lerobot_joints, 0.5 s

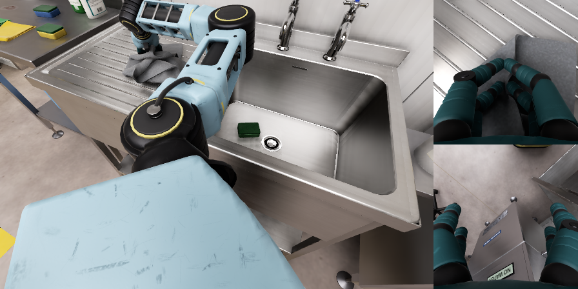R joints 144 54 -126 110 -59 91 136, 418 -242 1033, 0 0 -100, 0 100 0, 112, tips 19 -66 131, 19 66 131, -19 66 131, -19 -66 131. L joints 95 44 91 87 121 60 -149, 91 842 928, 9 66 -74, 99 -13 0, 0, tips 19 4 133, 19 -9 133, -19 -9 133, -19 9 133. Torso joints 609. Camera 77 70 1300, 20 56 -80, 94 -34 0
{"right_j1.pos": 144.4, "right_j2.pos": 54.0, "right_j3.pos": -125.9, "right_j4.pos": 109.6, "right_j5.pos": -59.0, "right_j6.pos": 91.2, "right_j7.pos": 136.0, "right_grip.pos": 100, "right_thumb_x.pos": 18.6, "right_thumb_y.pos": -65.9, "right_thumb_z.pos": 131.1, "right_index_x.pos": 18.6, "right_index_y.pos": 65.8, "right_index_z.pos": 131.2, "right_middle_x.pos": -18.6, "right_middle_y.pos": 65.8, "right_middle_z.pos": 131.2, "right_ring_x.pos": -18.6, "right_ring_y.pos": -65.8, "right_ring_z.pos": 131.2, "left_j1.pos": 95.4, "left_j2.pos": 44.0, "left_j3.pos": 90.8, "left_j4.pos": 86.9, "left_j5.pos": 121.1, "left_j6.pos": 59.9, "left_j7.pos": -148.8, "left_grip.pos": 0, "left_thumb_x.pos": 18.7, "left_thumb_y.pos": 3.7, "left_thumb_z.pos": 132.7, "left_index_x.pos": 18.6, "left_index_y.pos": -8.7, "left_index_z.pos": 132.9, "left_middle_x.pos": -18.6, "left_middle_y.pos": -9.1, "left_middle_z.pos": 132.9, "left_ring_x.pos": -18.6, "left_ring_y.pos": 8.7, "left_ring_z.pos": 133.0, "t1.pos": 608.8}

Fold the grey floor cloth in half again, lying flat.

{"right_j1.pos": 144.4, "right_j2.pos": 54.0, "right_j3.pos": -125.9, "right_j4.pos": 109.6, "right_j5.pos": -59.0, "right_j6.pos": 91.2, "right_j7.pos": 136.0, "right_grip.pos": 100, "right_thumb_x.pos": 18.6, "right_thumb_y.pos": -65.8, "right_thumb_z.pos": 131.2, "right_index_x.pos": 18.6, "right_index_y.pos": 65.7, "right_index_z.pos": 131.2, "right_middle_x.pos": -18.6, "right_middle_y.pos": 65.7, "right_middle_z.pos": 131.2, "right_ring_x.pos": -18.6, "right_ring_y.pos": -65.7, "right_ring_z.pos": 131.2, "left_j1.pos": 96.5, "left_j2.pos": 45.2, "left_j3.pos": 87.0, "left_j4.pos": 84.6, "left_j5.pos": 118.9, "left_j6.pos": 61.8, "left_j7.pos": -145.5, "left_grip.pos": 0, "left_thumb_x.pos": 18.7, "left_thumb_y.pos": -12.7, "left_thumb_z.pos": 123.2, "left_index_x.pos": 18.6, "left_index_y.pos": 15.7, "left_index_z.pos": 119.6, "left_middle_x.pos": -18.6, "left_middle_y.pos": 15.6, "left_middle_z.pos": 119.5, "left_ring_x.pos": -18.6, "left_ring_y.pos": -15.8, "left_ring_z.pos": 119.7, "t1.pos": 608.8}
